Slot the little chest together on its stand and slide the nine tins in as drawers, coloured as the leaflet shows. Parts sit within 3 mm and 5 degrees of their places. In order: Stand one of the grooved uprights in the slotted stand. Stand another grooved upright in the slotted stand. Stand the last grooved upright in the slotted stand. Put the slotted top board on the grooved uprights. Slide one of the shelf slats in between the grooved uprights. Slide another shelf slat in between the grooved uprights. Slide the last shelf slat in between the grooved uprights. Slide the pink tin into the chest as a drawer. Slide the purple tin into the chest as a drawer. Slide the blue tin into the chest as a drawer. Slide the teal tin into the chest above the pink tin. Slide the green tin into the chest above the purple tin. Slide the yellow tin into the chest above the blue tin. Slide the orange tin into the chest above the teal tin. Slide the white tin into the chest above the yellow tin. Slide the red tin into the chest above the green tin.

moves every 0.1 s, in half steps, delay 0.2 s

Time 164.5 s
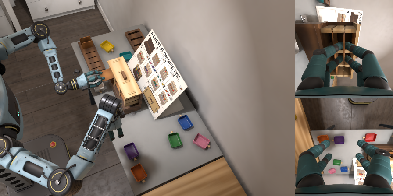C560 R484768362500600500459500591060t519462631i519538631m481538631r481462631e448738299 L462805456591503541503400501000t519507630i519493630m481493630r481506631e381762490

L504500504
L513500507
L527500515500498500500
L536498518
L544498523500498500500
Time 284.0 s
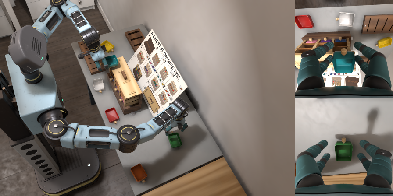C560 R561823389502600494596500529071t519456631i519543631m481543631r481457631e500756347 L463783462517598508462499593045t519530631i519470631m481466631r481534631e410741519

Re501496506 L479508353498496498500m500530491r500469491
L488528370m500531491r500468491
L503554394498498498500
L518580422498498498500m500532490r500467490
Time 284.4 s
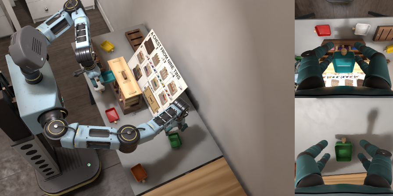C560 R561823389502600494596500529071t519456631i519543631m481543631r481457631e500756347 L460784434518598509460499592045t519530631i519470631m481466631r481534631e429736505

L532596447498498498500m500533490
L534594467498498498500r500466490
L528578481m500534489
L519556488r500465489
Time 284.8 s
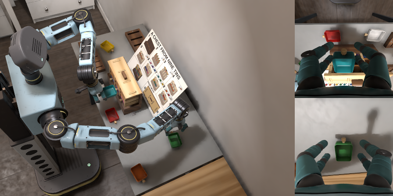C560 R561823389502600494596500529071t519456631i519543631m481543631r481457631e500755347 L464797421518598510459498591045t519531631i519470631m481466631r481534631e441739491

L511536491m500535489
L505520494m500535488r500464488
Lm500536488
Lr500463488
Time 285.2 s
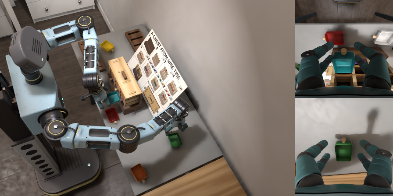C560 R561823389502600494596500529071t519456631i519543631m481543631r481457631e500755347 L468806419518598510459499591045t519531631i519470631m481466631r481534631e443745488

L498500502m500537487
Lr500462487
Lm500538487
Lm500539486r500461487
Lr500461486
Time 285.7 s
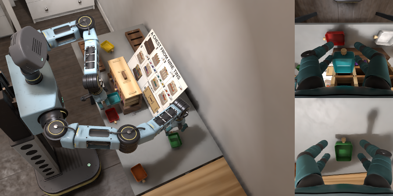C560 R561823389502600494596500529071t519456631i519543631m481543631r481457631e500755347 L468808418519598509459499591045t519531631i519470631m481466631r481534631e444745488

hold
L496500502m500540485r500460486
Lr500460485
Lm500541485r500459485
L498498502
Lr500459484
Lm500542484
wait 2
L500500502
L502500504
L508502505
L511502507498498500500e498494504
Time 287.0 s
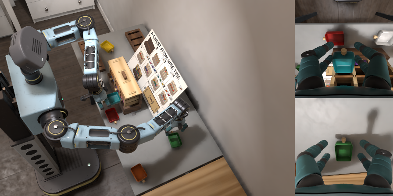C560 R561823389502600494596500529071t519456631i519543631m481543631r481457631e500755347 L468808419519598509459499591045t519531631i519470631m481466631r481534631e443745488

L515502510e498498504
L519500512e495498510
L521500512
L527498513
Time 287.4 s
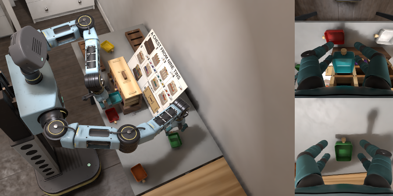C560 R561823389502600494596500529071t519456631i519543631m481543631r481457631e500755347 L470808420518598509458500591045t519531631i519470631m481466631r481534631e443745489

L533498516
L538498518
L540500520
L538500520
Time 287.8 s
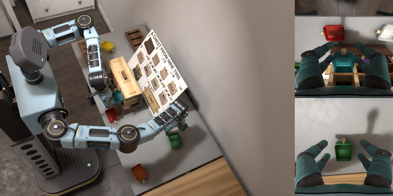C560 R561823389502600494596500529071t519456631i519543631m481543631r481457631e500756347 L474808422518598508458500591045t519531631i519470631m481466631r481534631e443745490

L532502518500500498500
L527502515502500496500
L519502510
L510500505
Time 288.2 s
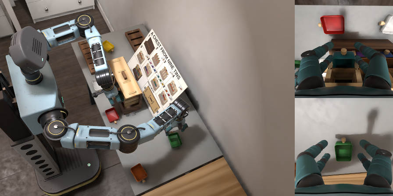C560 R561823389502600494596500529071t519456631i519543631m481543631r481457631e500756347 L482808425518598508458500591045t519531631i519470631m481466631r481534631e442746491

hold
hold
hold
Lt500509500i500491500m500534489r500466489
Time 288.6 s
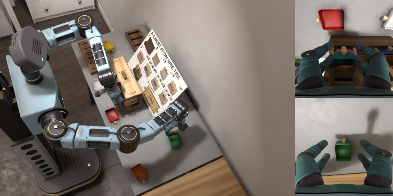C560 R561823389502600494596500529071t519456631i519543631m481543631r481457631e500756347 L484809426519598510458499591045t519531631i519470631m481466631r481534631e442746490

Lt500521500i500479500m500523496r500478496
Lt500521500i500479500m500518498r500482498
Lm500515499r500486499
Lm500511500r500489500
Lm500508500r500492500
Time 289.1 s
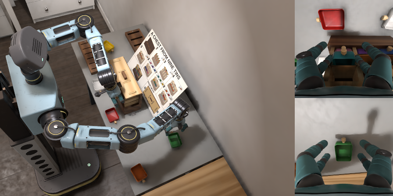C560 R561823389502600494596500529071t519456631i519543631m481543631r481457631e500756347 L484809426519598510458500591083t519550632i519452632m481466632r481534632e442746490

Lm500504501r500496501
Lm500501501r500499501
Lm500498500r500502500
Lm500495500r500505500
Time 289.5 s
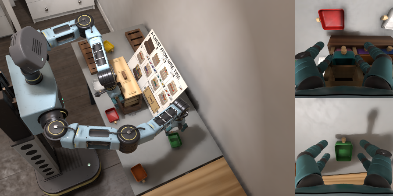C560 R561823389502600494596500529071t519456631i519543631m481543631r481457631e500756347 L484809426520598510458500591089t519553631i519448631m481465633r481535633e442746490

Lm500492499r500508499
Lm500487499r500513499
Lm500487498r500513498
hold
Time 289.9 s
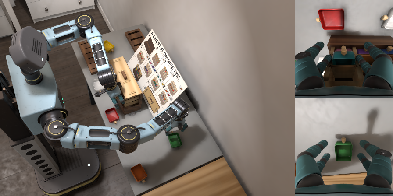C560 R561823389502600494596500529071t519456631i519543631m481543631r481457631e500756347 L484809426520598510458500591090t519553631i519448631m481460633r481540633e442746490

L496500500
L486500497
L477500491
L467498488m500499500r500501500
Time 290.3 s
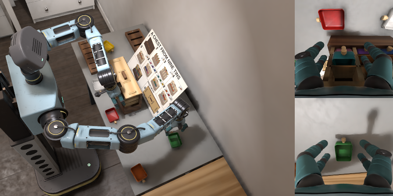C560 R561823389502600494596500529071t519456631i519543631m481543631r481457631e500756347 L484809426520598510458500591090t519553631i519448631m481448631r481552631e442746490

L467498486500500498500t500492500i500507500m500508500r500492500
L475502491501500494500t500489500i500511500m500511500r500488500
L486506497503500490500t500489500i500511500m500511500
L492508499505500487500t500489500i500511500m500511500r500489500
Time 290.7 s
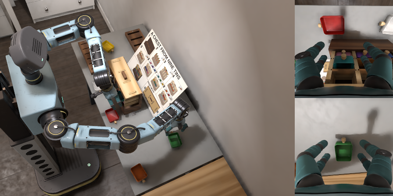C560 R561823389502600494596500529071t519456631i519543631m481543631r481457631e500756347 L480809425520598510458500591087t519552631i519449631m481449631r481551631e442746490

L496510500505500487500t500489500i500511500m500511500r500488500
L498510500505502487500t500489500i500511500m500512500r500488500
L500508502505500488500t500488500i500512500m500512500r500488500e502490496
Lt500488500i500512500m500512500r500488500e503492494
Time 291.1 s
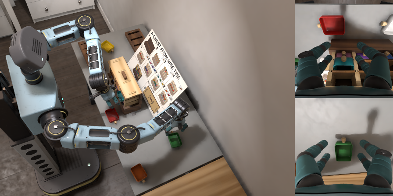C560 R561823389502600494596500529071t519456631i519543631m481543631r481457631e500756347 L479810424527595512458500591055t519535631i519464632m481464631r481535631e443746489

L500502502t500495499i500507499m500507499r500493499
L500500502t500498500i500502500m500502500r500498500
L502500502t500495499i500508498m500507498r500493498
L504498504t500487496i500519494m500518494r500482494
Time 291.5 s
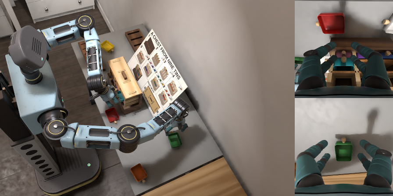C560 R561823389502600494596500529071t519456631i519543631m481543631r481457631e500755347 L479811424531594514458500591032t519524631i519475631m481476631r481524631e443744489

L508498505t500499500i500502500m500502500r500498500
L515498508
L523500512m500492503r500509503
L525500513m500496501r500505501
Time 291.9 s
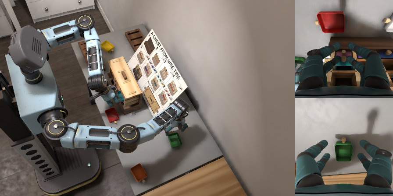C560 R561823389502600494596500529071t519456631i519543631m481543631r481457631e500755347 L481811425531594514458500591017t519518630i519484629m481484629r481515629e443744489

L521500512
L515498510500500498500
L509498507
hold
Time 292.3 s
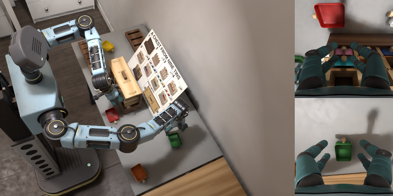C560 R561823389502600494596500529071t519456631i519543631m481543631r481457631e500755347 L485811427531594514458500591027t519521631i519479631m481479631r481522631e443745489

hold
hold
L488498497r500499500
L477498491
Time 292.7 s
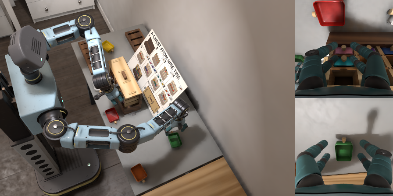C560 R561823389502600494596500529071t519456631i519543631m481543631r481457631e500755347 L485811427531594514458500591027t519521631i519479631m481478631r481522631e443745490

L467496490
L460490494498496500500t500506500i500494500m500494500r500506500
L451472509496486502500t500518500i500482500m500482500r500518500
L439452526492472503500t500521500i500479500m500479500r500521500
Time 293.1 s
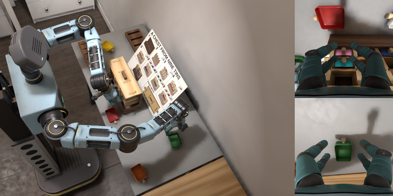C560 R562823389502600494596500529071t519456631i519543631m481543631r481457631e500755347 L483811426532594514458500591027t519521631i519479631m481478631r481521631e443745489

L428430551487458505500
L426414573483448504500r500509500e439464578
L434410594483440506500
L446416609483436506500
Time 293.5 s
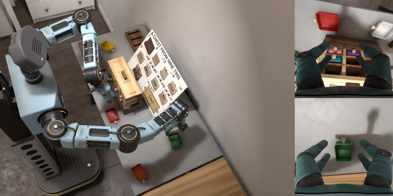C560 R561823389502600494596500529071t519456631i519543631m481543631r481457631e500755347 L474804429529595514446504584065t519541631i519460631m481460631r481540631e439742495

L467428625485436508500
L483440637485434506500
L495448646487434507500
L498456649489434507500
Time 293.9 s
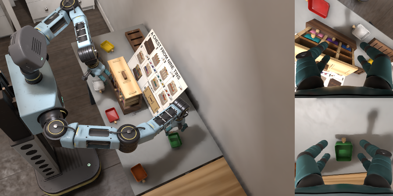C560 R561823389502600494596500529071t519456631i519543631m481543631r481457631e500755347 L464789449521597513418510556071t519544631i519457631m481457631r481543631e424738510

L503476645491434507500
L507504642493434507500e424518530
L512538634493434507500e439522522
L515568628495434508500
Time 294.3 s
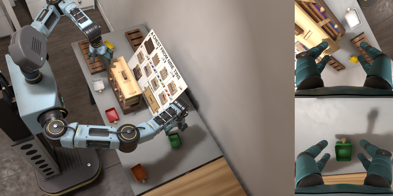C560 R561823389502600494596500529071t519456631i519543631m481543631r481457631e500755347 L463783471514598512404510525071t519544631i519457631m481457631r481543631e405740521

L517586624497434508500
L517596622497434506500
L517600622499434506500
L517600622501434506500
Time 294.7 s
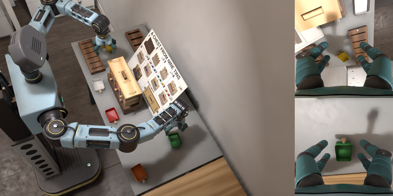C560 R561823389502600494596500529071t519456631i519543631m481543631r481457631e500755347 L466794495503599510402505482071t519544631i519457631m481457631r481543631e396744524

L517598621503434506500
L516594614503438506500
L515584600506446505500
L511570584506454503500e527518493
